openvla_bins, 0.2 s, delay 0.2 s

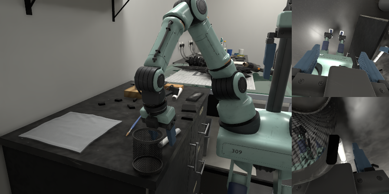R 56 132 707, 21 80 56, -83 -16 54, 56. L 310 -46 453, -1 96 29, -92 -12 38, 94. Camera 355, 1 -96 -29

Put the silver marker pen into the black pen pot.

128 132 129 128 128 128 151 128 128 128 128 128 128 255
